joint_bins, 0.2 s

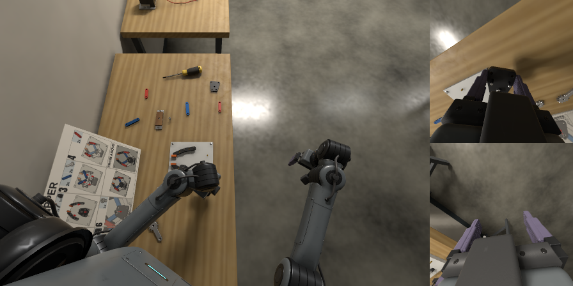R joints 19 -3 -7 79 -2 -98 9, 536 -177 69, 0 0 -100, 0 -100 0, 94. L joints -20 0 -16 119 -32 -101 -50, 278 105 65, 0 0 -100, -99 11 0, 58. Torso joints 609. Base. Camera 206 29 835, 29 18 -94, 53 -85 0

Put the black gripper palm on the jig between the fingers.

128 128 128 128 128 128 128 255 140 123 147 120 148 128 147 128 128 128 128 128
